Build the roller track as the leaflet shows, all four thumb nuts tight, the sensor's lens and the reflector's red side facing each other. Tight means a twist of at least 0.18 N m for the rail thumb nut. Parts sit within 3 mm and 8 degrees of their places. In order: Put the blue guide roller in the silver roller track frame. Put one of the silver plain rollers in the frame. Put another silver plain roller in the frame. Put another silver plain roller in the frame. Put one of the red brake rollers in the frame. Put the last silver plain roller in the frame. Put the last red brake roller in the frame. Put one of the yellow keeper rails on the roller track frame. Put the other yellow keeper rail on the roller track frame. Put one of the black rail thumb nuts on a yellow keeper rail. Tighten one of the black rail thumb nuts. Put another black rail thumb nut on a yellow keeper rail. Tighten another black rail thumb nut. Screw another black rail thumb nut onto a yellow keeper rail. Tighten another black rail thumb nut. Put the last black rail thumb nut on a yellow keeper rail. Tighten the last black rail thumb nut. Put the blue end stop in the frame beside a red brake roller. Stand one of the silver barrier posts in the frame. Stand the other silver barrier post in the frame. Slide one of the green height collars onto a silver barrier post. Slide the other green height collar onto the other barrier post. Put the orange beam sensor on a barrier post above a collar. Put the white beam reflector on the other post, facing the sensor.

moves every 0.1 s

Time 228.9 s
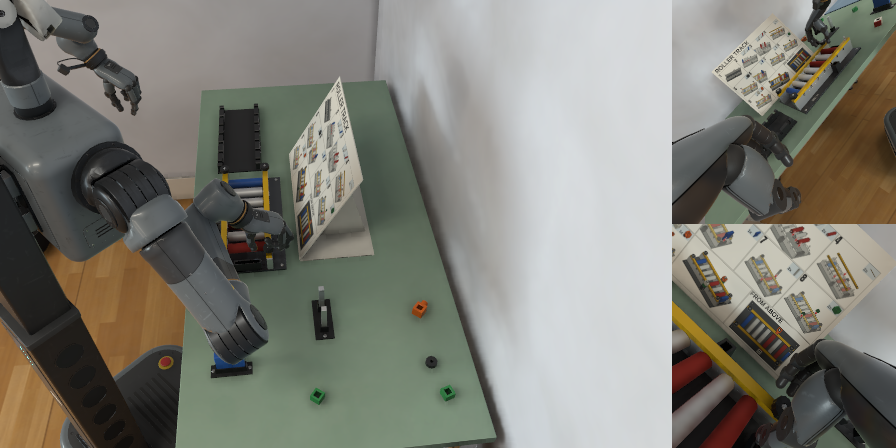C547 R461767489500600500593500536042t520513624i526571624m506571625r487540567e461716392 L354743591501600499402501520014t517475624i525433625m506456575r487459566e286642546

R499499497500442501500e536430469
R497499499500442501500
R498499500501443501500 L497502502
R500499499501447502500t500501500
R496499499500452503500
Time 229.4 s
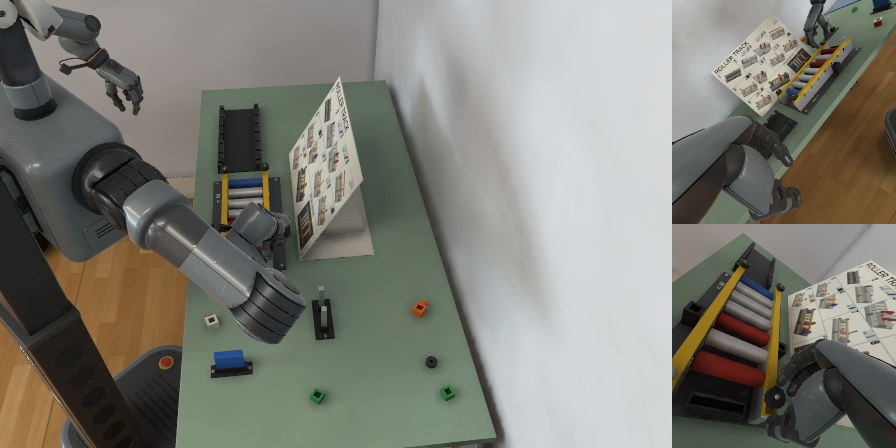C547 R462768487501600500515500599034t517522624i526575625m506571625r487540567e477682384 L355743591501600499402501521014t517475624i525433625m506456575r487459566e286642546

R491499499501468502500i500495500 L497500499
R487499499
R484498497500496502500i499493499
hold
Ri499493499
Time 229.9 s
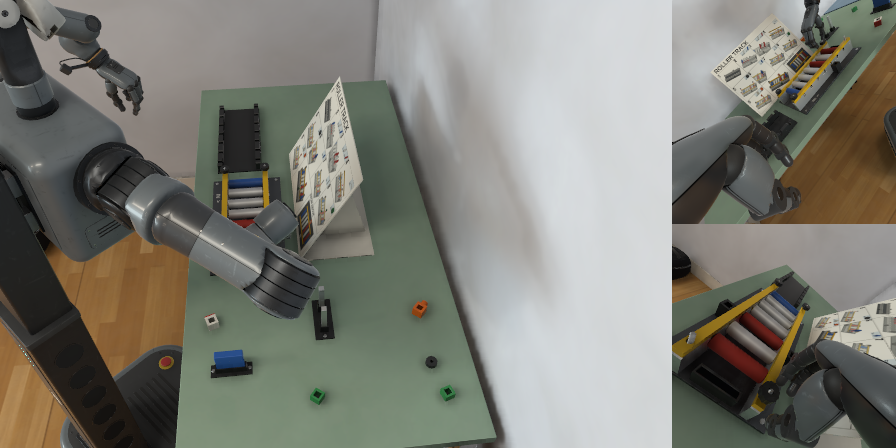C547 R464767488502600500489500599034t517522624i526574625m506571625r487540567e481676387 L355743591501600499402501521014t517475624i525433625m506456575r487459566e286642546

Rt500501500m500499500 L498499499
Rt500503500i500495499r500500499
Rt500508499i499494499m500496499r500500498
Rt501515497i499490498m500493498r500500497
Rt502523493i499484496m500489496r500500497
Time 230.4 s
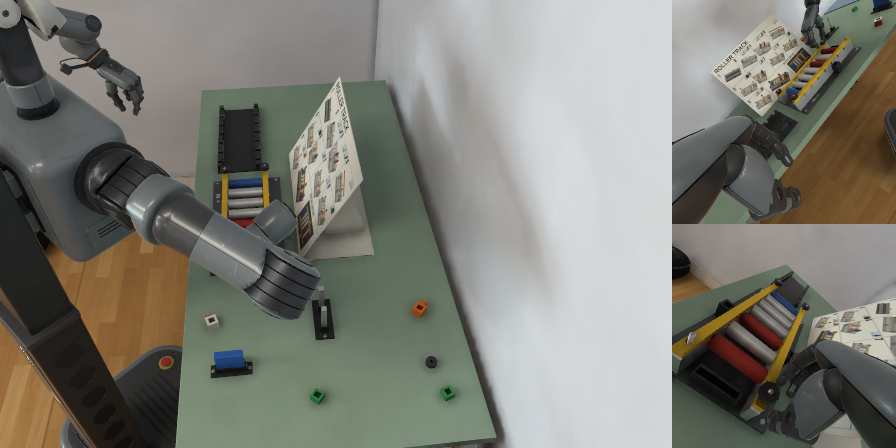C547 R464767488502600500490500599025t517529623i526574625m506567624r487540565e481676387 L355743591500600499402501521014t517475624i525433625m506456575r487459566e286642546

R484499496t502522492i499482496m500489496r500500497
Rt502516494i498481495m500491497r500500497
Ri499485497m500494499r500500497
Rt503510497i499487497m500496500r500500497
Rt505511496i499487496m500496499r500500497
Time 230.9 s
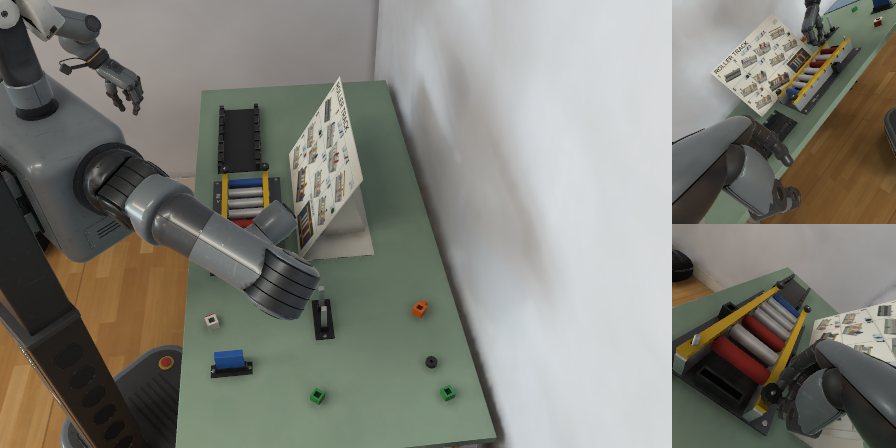C547 R463767488501600501488500599000t514544619i525565624m506555620r487540561e481675387 L355743591501600499402501521014t517475624i525433625m506456575r487459566e286642546

Rt505510497m500496500
R488500497t505507498i499488497m500498500r500501498
Rt504503500i499491498m500500501r500501498
Rt504500501i499493499m500502501
Rt504497502i500494499m500504502r500501499
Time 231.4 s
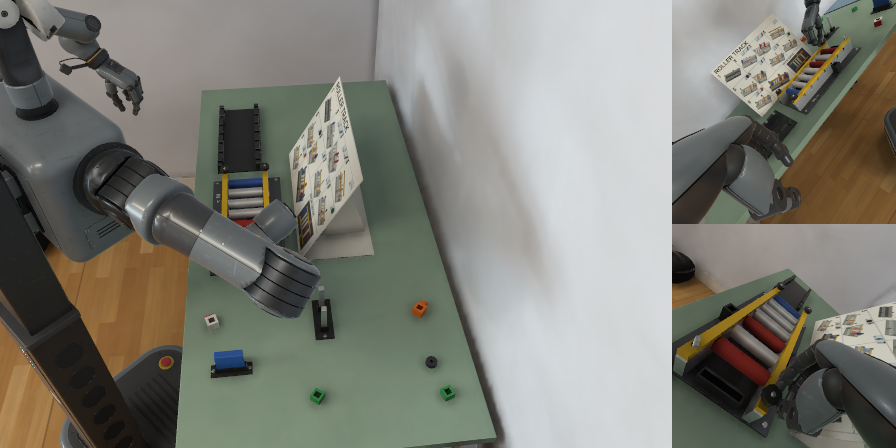C547 R463767488501600501487500599002t513542620i525565625m506555622r487541557e481675388 L355743591501600499402501521014t517475624i525433625m506456575r487459566e286642546

R489501497500501502500t504494502i500496499m500504502r500502499
R495501498500517501500t505494502m500504501r500501501
R503501499499538501500t505494502i500497499m500503501r500500502e485530486
R505501499500552501500t505496502i500497500m500501501r500499504
R503501500501557500500t504496502m500501501r500499504
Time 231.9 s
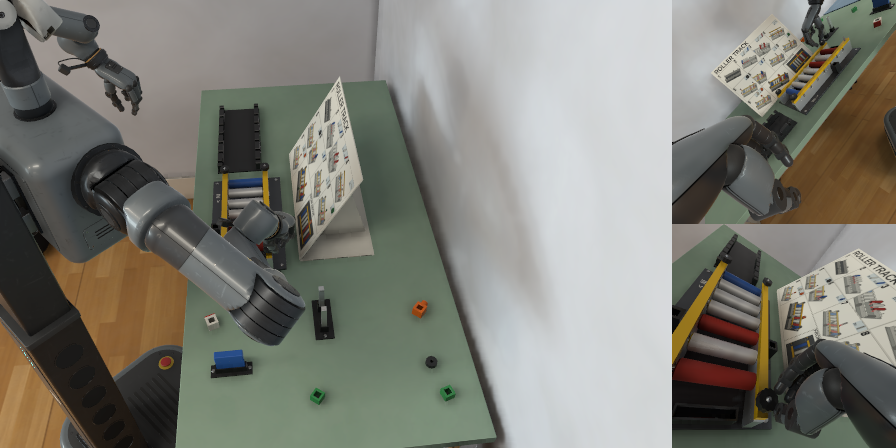C547 R464767488499600500544500590007t514537622i525561624m506560624r487542559e476686383 L354743591501600499402501521014t517475624i525433625m506456575r487459566e286642546

R500501501500559500500t503494502i500500501m500501501r500498507e473565508
R499500502500560500500t504494502i500501500r500499507
R498500503500559499500t505494501m500501500r500499505
R496501503500559499500t508495502e463562544
R494500504500544500500t509495502
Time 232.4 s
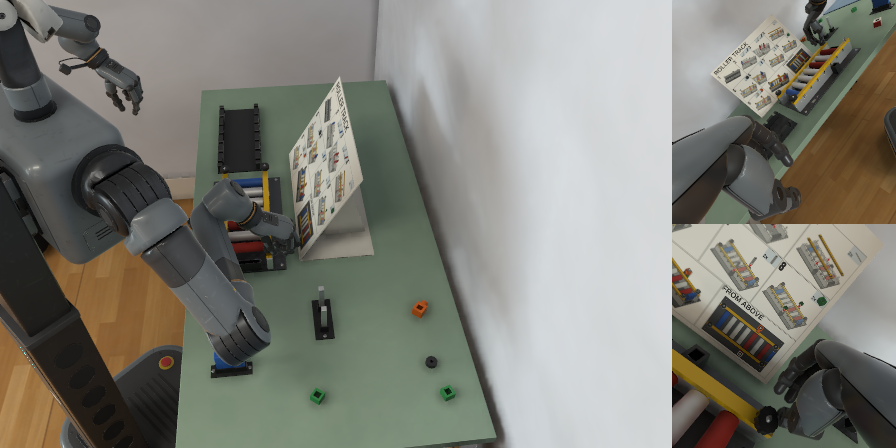C547 R467767486500600501600500505009t509536622i525562625m506561625r487540567e459719394 L355743590501600500402501521014t517475624i525433625m506456575r487459566e286642546

R493500507500521500500t513494502 L498502502
Rt514490503
R495501509t516488503
Rt516485504
R498502505t517484504
